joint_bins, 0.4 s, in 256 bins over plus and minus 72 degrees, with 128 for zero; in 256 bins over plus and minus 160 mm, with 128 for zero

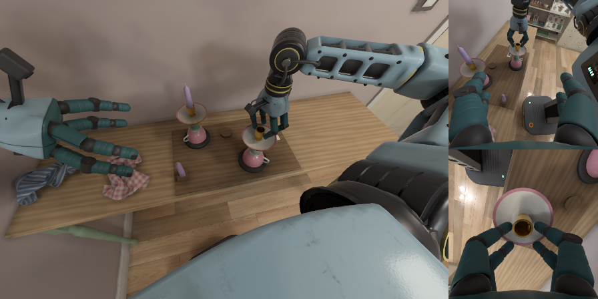R joints -41 99 47 129 -80 90 -141, 360 -304 188, -1 1 -100, 99 12 -1, 33, tips 18 -24 131, 19 25 131, -19 24 131, -19 -24 131. L joints 53 41 -26 124 -70 84 -103, 356 38 349, -10 -82 -56, -99 3 13, 112, tips 19 66 131, 19 -66 131, -19 -66 131, -19 66 131. Torso joints 680. Camera 116 -34 569, 50 -26 -83, -46 -89 0

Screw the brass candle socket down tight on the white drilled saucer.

129 130 126 127 128 127 116 23 128 134 126 128 118 124 128 119 125 128 137 125 128 128 128 128 128 128 128 255 128 128 128 128 128 128 128 128 128 128 128 128 128
